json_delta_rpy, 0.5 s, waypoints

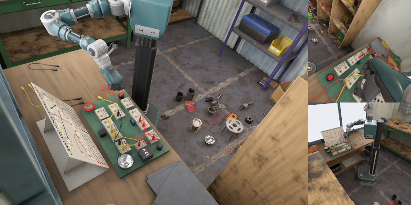R 406 -69 945, -3 -6 -100, 40 91 -7, 9, tips 17 30 106, 18 65 108, 6 43 74, -10 40 66, -21 39 59. Base. Camera 1211 182 1791, -67 -3 -74, -19 97 14

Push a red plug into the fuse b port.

{"arm": {"position": {"x": -97.1, "y": -50.0, "z": -34.4}, "rotation": {"roll": 11.9, "pitch": 17.6, "yaw": 27.5}, "thumb": {"thumb_x": -0.4, "thumb_y": -0.1, "thumb_z": 0.5}, "index": {"index_x": -0.4, "index_y": -0.8, "index_z": 0.5}, "middle": {"middle_x": 0.0, "middle_y": 0.0, "middle_z": -0.1}, "ring": {"ring_x": -0.1, "ring_y": -0.1, "ring_z": -0.4}, "little": {"little_x": 0.2, "little_y": -0.1, "little_z": -0.1}}, "base": {"forward": 0.1, "left": 0.0, "turn_left": 0.0}}
